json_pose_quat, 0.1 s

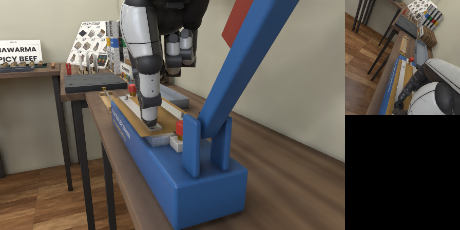R 517 -166 102, 1 0 -100, 19 98 0, 8, tips 22 47 177, 22 88 178, 10 64 89, -14 61 80, -31 60 72. Base. Camera 411 -507 205, 37 88 -31, 92 -39 0
{"arm": {"position": [0.517, -0.166, 0.102], "rotation": [0.003, 0.095, 0.995, -0.001], "gripper": 0.008, "thumb": [0.022, 0.047, 0.177], "index": [0.022, 0.088, 0.178], "middle": [0.010, 0.064, 0.089], "ring": [-0.014, 0.061, 0.080], "little": [-0.031, 0.060, 0.072]}, "base": [0.000, 0.000, 0.000]}

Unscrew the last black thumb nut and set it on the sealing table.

{"arm": {"position": [0.516, -0.166, 0.102], "gripper": 0.012, "thumb": [0.023, 0.043, 0.177], "index": [0.021, 0.091, 0.178], "ring": [-0.015, 0.061, 0.080]}}
